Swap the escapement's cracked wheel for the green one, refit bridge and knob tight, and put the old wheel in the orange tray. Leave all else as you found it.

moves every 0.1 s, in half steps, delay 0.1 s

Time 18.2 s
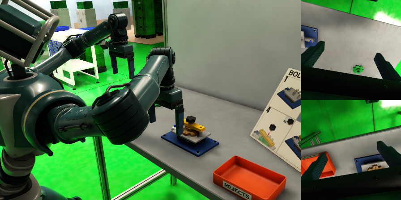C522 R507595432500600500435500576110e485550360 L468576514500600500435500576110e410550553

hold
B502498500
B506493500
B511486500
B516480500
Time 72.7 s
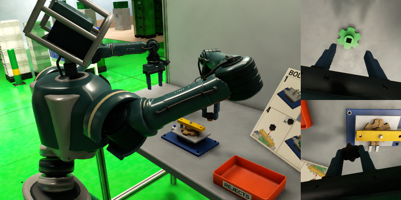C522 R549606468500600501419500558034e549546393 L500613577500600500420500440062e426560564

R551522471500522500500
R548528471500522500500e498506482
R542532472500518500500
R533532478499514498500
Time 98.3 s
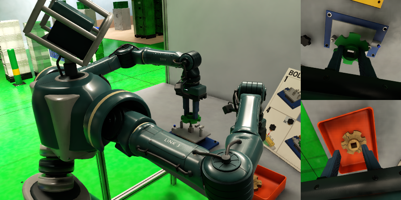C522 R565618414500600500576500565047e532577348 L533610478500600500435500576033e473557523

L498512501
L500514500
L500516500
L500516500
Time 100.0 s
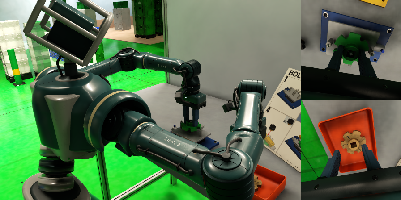C522 R565617414500600500576500565047e533577348 L533618478500600500435500576033e473561524

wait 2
L499502498
L499506498
L500508500
L501508502
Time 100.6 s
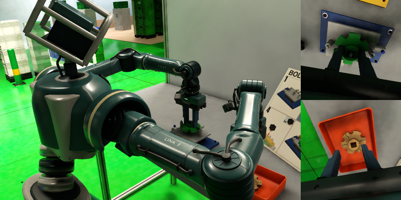C522 R565617414500600500576500565047e533577348 L533619478500600500435500576033e473562524

L500508500501502502500
L500506500
L500504500
hold
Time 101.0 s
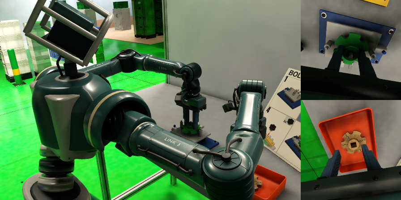C522 R565617414500600500576500565047e533577348 L533621478500600500435500576033e474562524

hold
hold
L500502500
L500506500
L500508500
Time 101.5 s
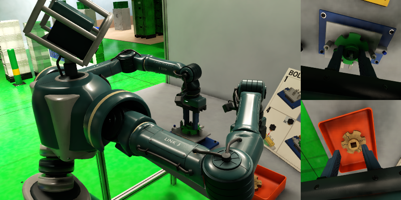C522 R565617414500600500576500565047e533577348 L533621478500600500435500576033e474563524

L500508500
L500508500
L500508500
L500506500
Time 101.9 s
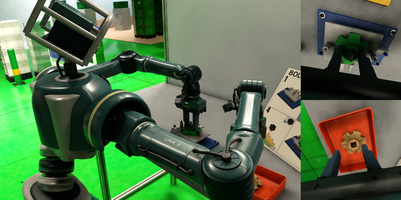C522 R565617414500600500576500565047e533577348 L533623478500600500435500576033e474564524

L500506500
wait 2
L500504500
L500502500500500500514
hold
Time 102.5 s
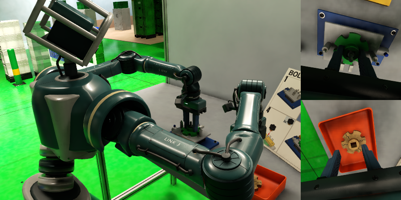C522 R565617414500600500576500565047e533577348 L533624478500600500435500576033e474564524

L500500500
hold
hold
L500494500
L500484500
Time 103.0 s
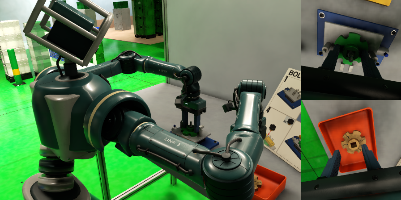C522 R565617414500600500576500565047e533577348 L533624478500600500435500576047e474564524

L500472500
L500464500
L500458500
L498456501
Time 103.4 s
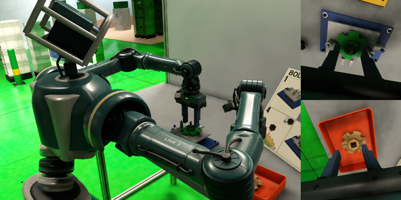C522 R565617414500600500576500565047e533577348 L533617478500600500435500576047e473561524

L493458507500502500500
L485456517500508500500
L473456528500514500500e474470529
L465456538500518500500
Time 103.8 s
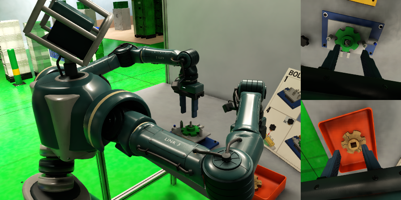C522 R565617414500600500576500565047e533577348 L531607481500600500439500579047e471556525

R493498504 L459460544500522500500
R484498513500500500503 L458466545500522500500
R472500523 L456474546501520502500
R462500530500500500494 L454478547501520502500
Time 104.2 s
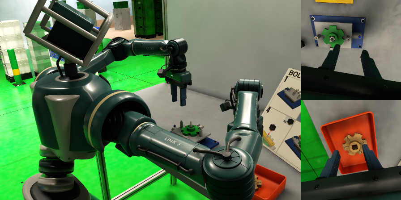C522 R562617416500600500576500565050e533577348 L522599490501600500452500588047e463551535

R452498536 L452480551500522500500
R444496542500500500495 L451480556498522501500
R439496545 L449482558499522503500
R438498548e520460527 L449484558501522502500
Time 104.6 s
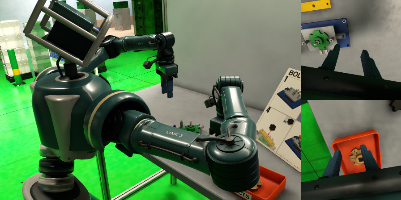C522 R551616425501600499576500565043e535571351 L511594502501600500467500594047e453551546

R440500547 L451486556500520500500
R441500549 L455488551500520500500
R440502551 L459490546501518502500
R439502552 L465490538501514502500
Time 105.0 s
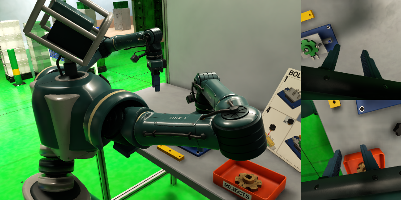C522 R538616435501600499576500565043e540561359 L500591514501600500483500598047e441552555

R437506556 L474494527501510502500e468498514
R434510560 L485496517500506500500
R438512558 L494498509
R444514556e514462589 L498498504
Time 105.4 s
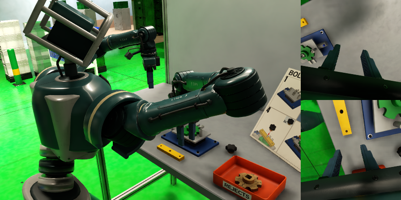C522 R523618448501600499576500565043e544547376 L495590519501600500489500599047e434552559

R453516548
R465516538
R478518524
R487522516
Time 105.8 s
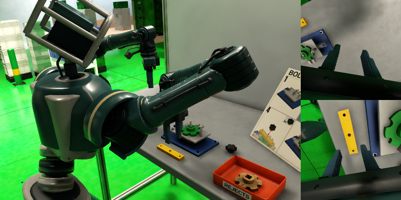C522 R514622457501600499576500565043e546540394 L495590519500600500489500599047e434552559

R492526513
R494528509
R496528505
R497526502
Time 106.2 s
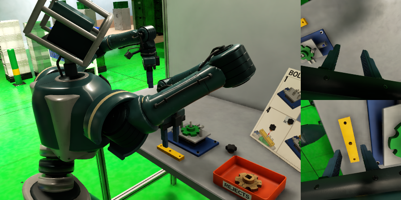C522 R512627459500600499576500565043e547540400 L495590519500600500489500599047e434552559

R499522503
R500522500e508514509
R498522501
R498520501
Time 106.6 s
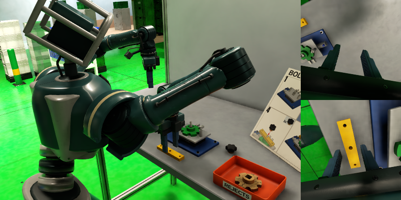C522 R512633459500600499576500565043e548543404 L495590519500600500489500599047e434552559

R498518501
R500516500
R500512500
R501506502
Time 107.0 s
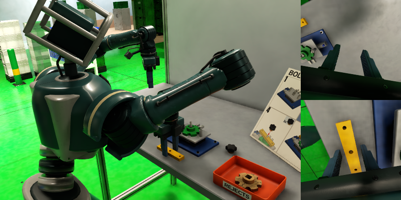C522 R511637459500600499576500565043e549544406 L495590519500600500489500599047e434552559

hold
R500500500
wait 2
R500500500500500500460
R500500500500500500460
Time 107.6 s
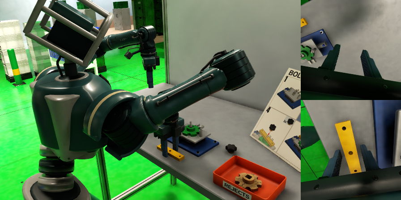C522 R511637460500600500576500565043e549545407 L495590519500600500489500599047e434552559

R500500500500500500464
hold
hold
hold
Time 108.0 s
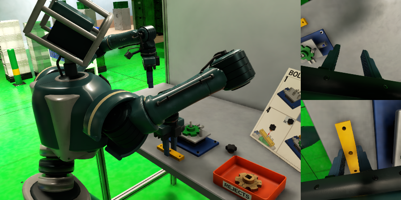C522 R511637460500600500576500565025e549545407 L495590519500600500489500599047e434552559

hold
R500496500
R500490500
R500482500
R500476500
R500472500
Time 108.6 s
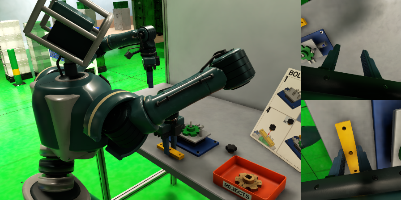C522 R511635460500600500576500565025e549544406 L495590519500600500489500599047e434552559

R500470500
R501466502
R502462503
R503458505e495492482
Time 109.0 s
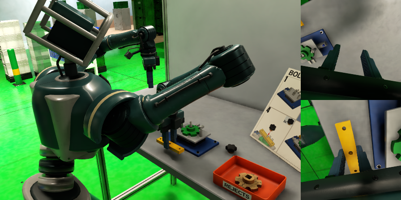C522 R512628460500600500576500565025e547541402 L495590519500600500489500599047e434552559

R506456506
R507458507
R508462509
R515468512
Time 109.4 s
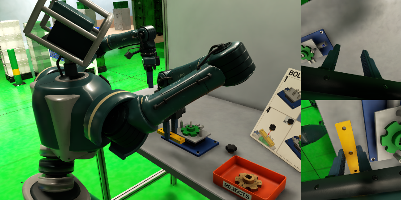C522 R513620461500600500576500565025e546538399 L495590519500600500489500599047e434552559

R524472518
R530474523
R533478528
R534484530
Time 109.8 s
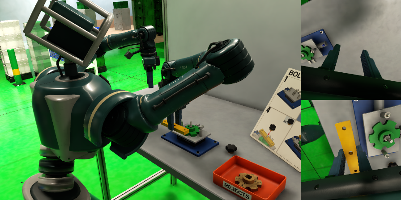C522 R517613464500600499576500565025e545537398 L495590519500600500489500599047e434552559

R533492528
R535498527e508510516
R536500529
R535502532
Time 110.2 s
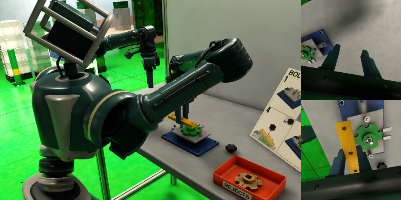C522 R525610471500600499576500565025e545538401 L495590519500600500489500599047e434552559

R534502530
R527502523
R519502514
R510506508
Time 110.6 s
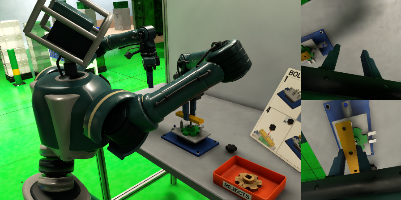C522 R532611477500600499576501565025e546539406 L495590519500600500489500599047e434552559

R503510501
R502512499
R500510500
R500506500
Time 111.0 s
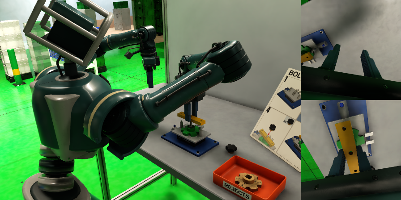C522 R534613478500600499576500565025e547539407 L495590519500600500489500599047e434552559

hold
hold
R497500499
hold
R499502498
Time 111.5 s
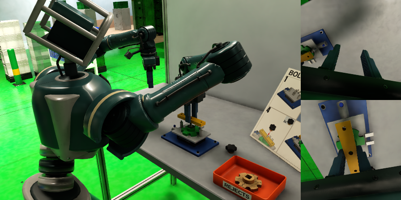C522 R534614478500600499576500565025e547540407 L495590519500600500489500599047e434552559

R500506500
R500506500
R500504500
R500504500
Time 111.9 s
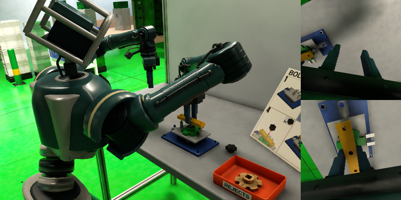C522 R533615478500600499576500565025e547540407 L495590519500600500489500599047e434552559

R500504500
hold
hold
hold
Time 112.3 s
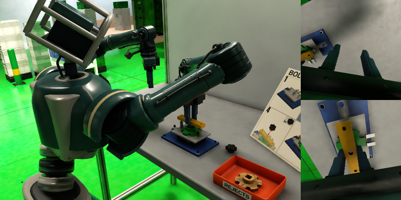C522 R533615478500600499576500565025e547540407 L495590519500600500489500599047e434552559

R500502500
R500504500
R500506500
R500506500
R500508500
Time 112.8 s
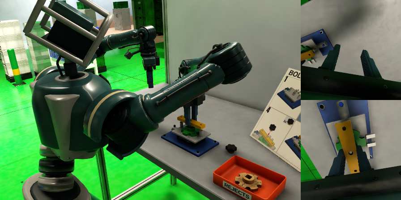C522 R533617478500600500576500565025e547540407 L495590519500600500489500599047e434552559

R500508500e504510499
R500506500
R500506500
R500506500
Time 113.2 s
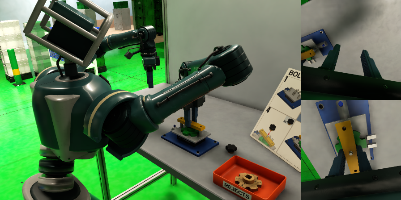C522 R533618478500600499576500565025e548542408 L495590519500600500489500599047e434552559

R500506500
R500506500
R500506500
hold
hold
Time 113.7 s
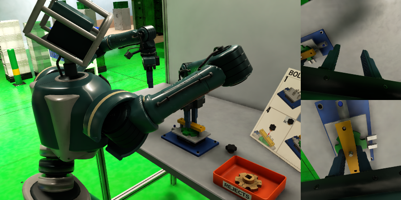C522 R533619478500600500576500565025e548542408 L495590519500600500489500599047e434552559

R500502500
R500500500500500500525
hold
hold
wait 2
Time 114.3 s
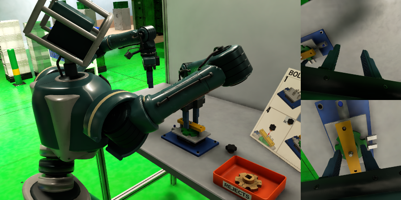C522 R533619478500600500576500565047e548542408 L495590519500600500489500599047e434552559

hold
R500498500
R500492500
R500484500
R500476500
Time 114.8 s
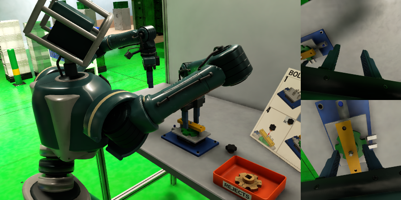C522 R533618478500600500576500565050e548542408 L495590519500600500489500599047e434552559

R498472501
R498474501
R500476500
R503482498500496500500
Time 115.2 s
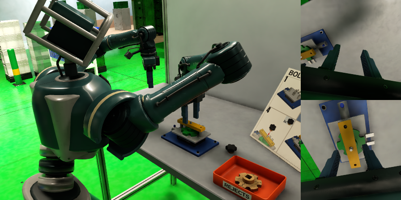C522 R533613478500600500576500565050e547540407 L495590519500600500489500599047e434552559

R507488496500492500500
R511492495500486500500
R514492493500480500500
R518492488500476500500
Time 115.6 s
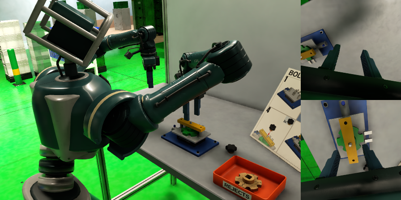C522 R534610478500600500573500569050e546539405 L495590519500600500489500599047e434552559

R522494486500472500500e508514480
R523494485500468500500
R526496485500466500500
R525494483500466500500
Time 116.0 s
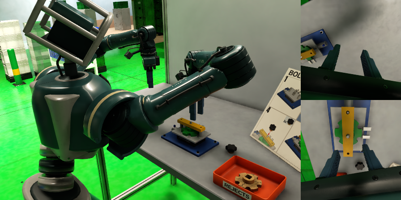C522 R539608475500600500555500584050e548542401 L495590519500600500489500599047e434552559

R525494483500466500500
R525496483500466500500
R525500483500468500500
R525502483499470498500
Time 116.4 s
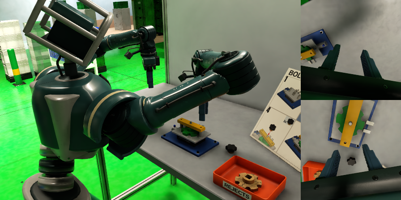C522 R545607471500600500531500595050e549544396 L495590519500600500489500599047e434552559

R527504482499470498500
R528506481500470500500e499504484
R530506480500468500500
R530508480500468500500
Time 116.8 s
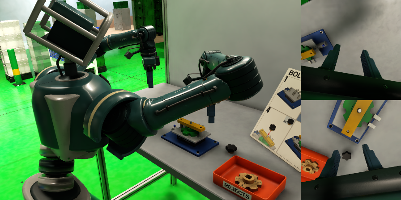C522 R551608467500600500508500600050e549546392 L495590519500600500489500599047e434552559

R532512479500468500500e499506484
R533514481500468500500
R531514482499470498500e497502488
R530516480499470498500e496498491
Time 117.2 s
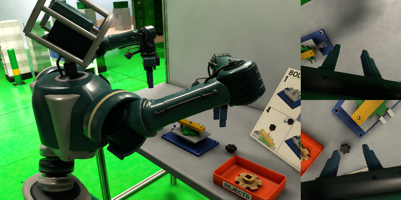C522 R558610463500600501483499599050e549547388 L495590519500600500489500599047e434552559

R526514485500470500500e496496493
R521514488500472500500
R518516491500472500500
R513520491500472500500
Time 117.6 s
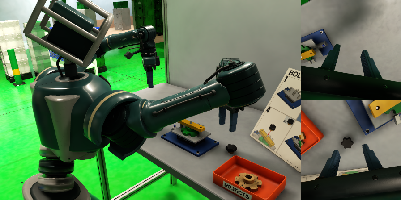C522 R563613459500600500462500592050e548547387 L495590519500600500489500599047e434552559

R510526493500472500500e503502501
R509532496500474500500
R511538498500476500500e503504508
R508540497500482500500
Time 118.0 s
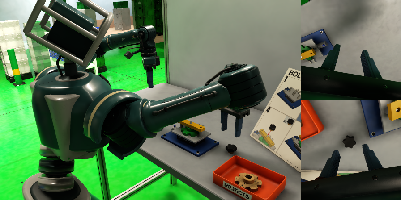C522 R566619458500600501443500582050e549549386 L495590519500600500489500599047e434552559

R503534498500488500500
R501530497500494500500
R501528497e502500506
R500528500
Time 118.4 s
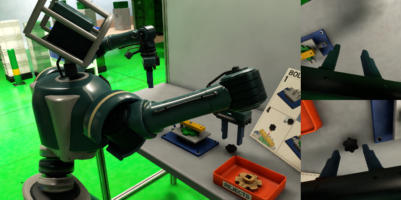C522 R567626458500600500435500576050e550551387 L495590519500600500489500599047e434552559

R498524501e502496511
R499524498
R500520500
R500516500
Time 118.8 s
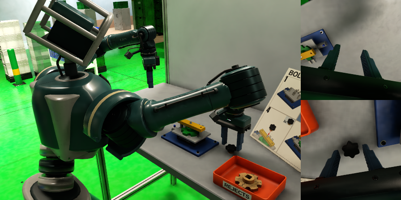C522 R567632457500600500435500576050e550550389 L495590519500600500489500599047e434552559

R501510502
hold
hold
hold
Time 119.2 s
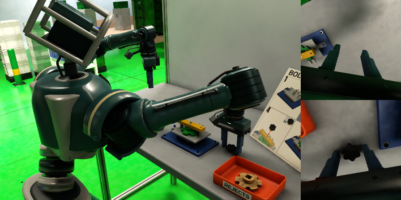C522 R567635458500600500435500576050e551551390 L495590519500600500489500599047e434552559

R499500498500500500494
R497502499500500500460
R497502499500500500460
R500500500500498500460
R500500500
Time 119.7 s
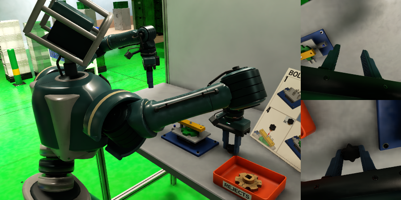C522 R567635457500600500435500576034e551551390 L495590519500600500489500599047e434552559

hold
R500496500
R500490500
R500480500
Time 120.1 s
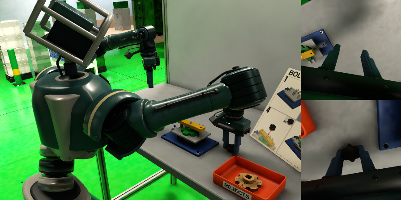C522 R567635457500600500434500575034e551551390 L495590519500600500489500599047e434552559

R500474500
R500468500
R498466501
R497462502
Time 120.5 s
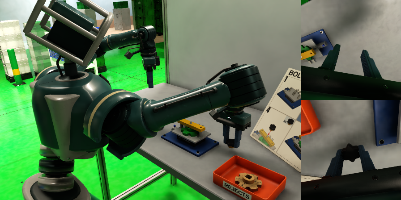C522 R567630457500600501434500575034e550549389 L495590519500600500489500599047e434552559

R495456503500496500500
R491450504500492500500
R486448507500488500500
R483452511499486498500
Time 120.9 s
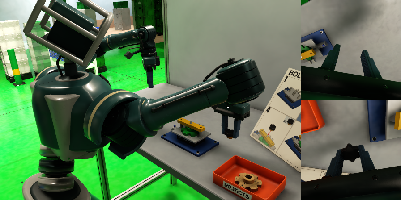C522 R565619458500600501431499573034e548546387 L495590519500600500489500599047e434552559

R480462513500486500500
R474472515498484501500
R471478517500482500500
R467484522500478500500
